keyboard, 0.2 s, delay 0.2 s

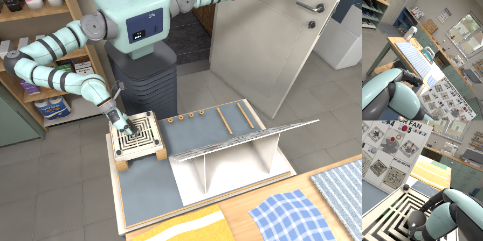R -178 654 441, 41 91 12, 31 -1 -95, 19, tips 13 18 105, 13 60 106, 5 38 53. L 377 351 897, -60 10 -80, -76 -40 52, 81, tips 13 10 103, 18 -89 104, 3 -89 105. Base. Camera 1630, 0 80 60, 100 1 0

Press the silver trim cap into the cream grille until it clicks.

R> r6 z9 thumb -1 -2 0 index 0 3 0 middle 0 0 5
